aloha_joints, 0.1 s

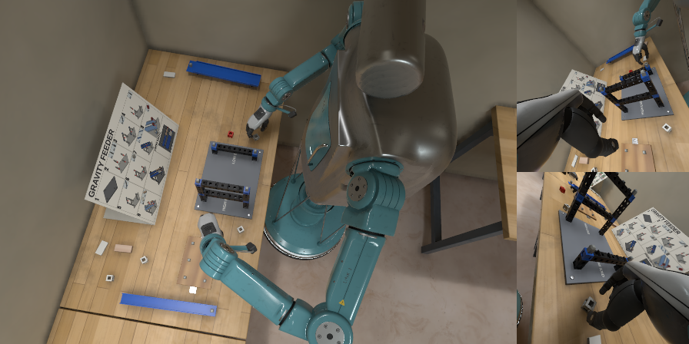R joints -9 34 -34 107 20 -41 1, 298 -162 48, 0 0 -100, 79 61 0, 24, tips 15 20 124, 16 73 125, 6 44 74. L joints 29 70 -37 111 90 -56 -35, 399 295 274, 0 0 -100, -50 87 0, 22, tips 15 -21 124, 16 -73 125, 6 -43 74. Torso joints 445. Base. Camera 301 484 1282, -2 -36 -93, -100 -8 5
[0.501, 1.216, -0.641, 1.936, 1.568, -0.981, -0.604, 0.23, 0.015, -0.021, 0.124, 0.016, -0.073, 0.125, 0.006, -0.043, 0.074, -0.151, 0.590, -0.589, 1.870, 0.357, -0.723, 0.015, 0.25, 0.015, 0.020, 0.124, 0.016, 0.073, 0.125, 0.006, 0.044, 0.074, 0.445, 0.000, 0.000, 0.000]

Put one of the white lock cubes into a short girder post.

[0.501, 1.216, -0.642, 1.937, 1.567, -0.982, -0.603, 0.22, 0.015, -0.022, 0.124, 0.015, -0.072, 0.125, 0.006, -0.044, 0.074, -0.146, 0.585, -0.593, 1.852, 0.357, -0.710, 0.009, 0.22, 0.014, 0.020, 0.124, 0.016, 0.072, 0.125, 0.005, 0.044, 0.074, 0.445, 0.000, 0.000, 0.000]
